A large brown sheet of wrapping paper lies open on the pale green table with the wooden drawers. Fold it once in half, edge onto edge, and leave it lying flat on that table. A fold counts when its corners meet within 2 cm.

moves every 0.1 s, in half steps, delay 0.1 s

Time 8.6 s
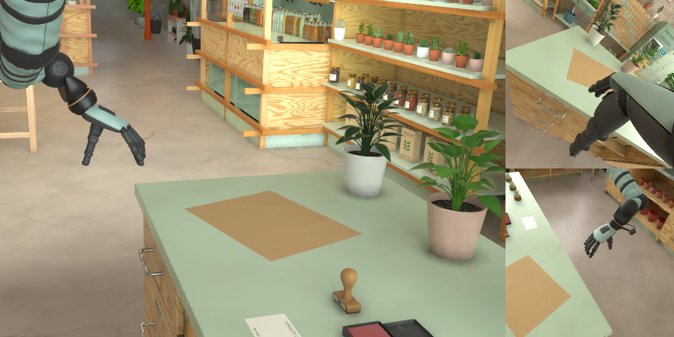C518 R424607588500600500596500530096t515488623i526605624m505606625r484606622l460602603e407534513

hold
B498504500
B492514500
B484527499
B477539499
B474546499
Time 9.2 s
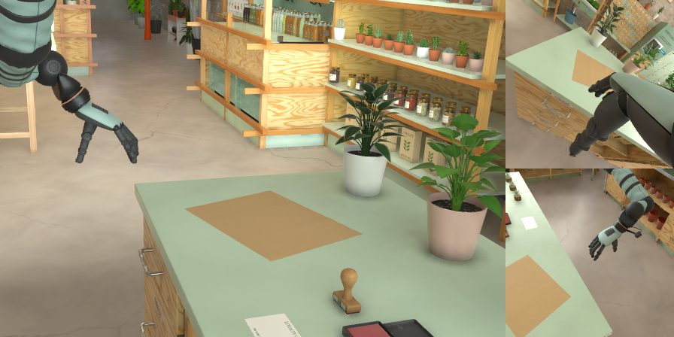C518 R415607596500600500596500529096t515488623i526605624m505606625r484606622l460602603e398534521

B473547499
B475544499
B479537500
B485526500
B493512500
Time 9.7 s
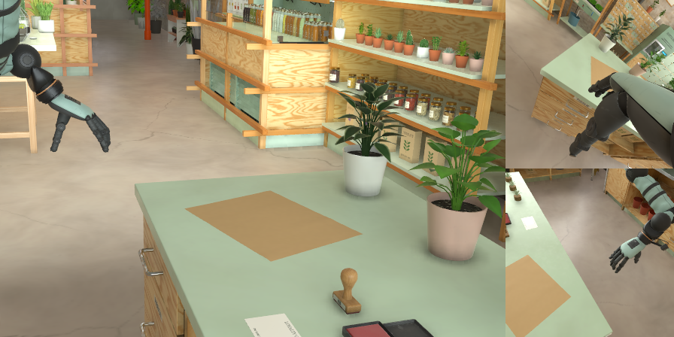C518 R397607613500600500596500529096t515488623i526605624m505606625r484606622l460602603e382534537

hold
hold
hold
hold
hold
hold
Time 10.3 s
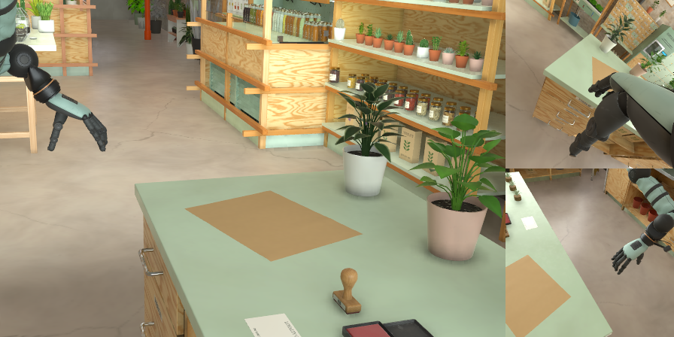C518 R396607614500600500596500529096t515488623i526605624m505606625r484606622l460602603e379534539

R506500502
R520498507500502500500
R536496511
R552494515500504502500
R570494516500506502500
R586492518500506500500
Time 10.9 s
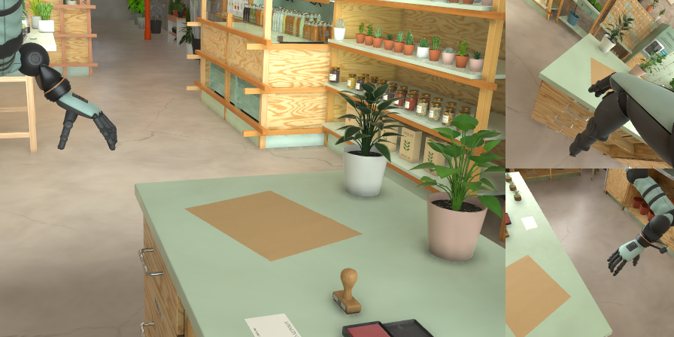C518 R405606617499600500596501527096t515488623i526605624m505606625r484606622l460602603e385534541

R600492517500508500500
R612490515500510502500
R622488511500508502500
R632486503500508500500
R638486493500510498500
